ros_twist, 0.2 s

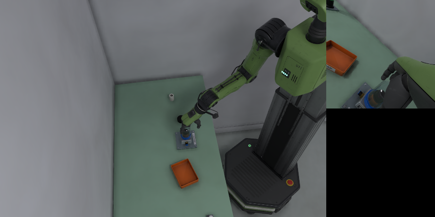R 433 -253 133, 0 0 -100, 95 -31 0, 53, tips 15 1 124, 16 94 125, 6 44 74, -10 40 66. Camera 966 388 1478, -30 -50 -81, -80 60 -7

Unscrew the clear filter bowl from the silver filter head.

twist: {linear: {x: 0.044, y: -0.105, z: -0.013}, angular: {x: -0.01, y: 0.00, z: -0.31}}
gripper: {position: 0.052}
thumb: {thumb_x: 0.000, thumb_y: 0.000, thumb_z: 0.000}
index: {index_x: 0.000, index_y: 0.000, index_z: 0.000}
middle: {middle_x: 0.000, middle_y: 0.000, middle_z: 0.000}
ring: {ring_x: 0.000, ring_y: 0.000, ring_z: 0.000}
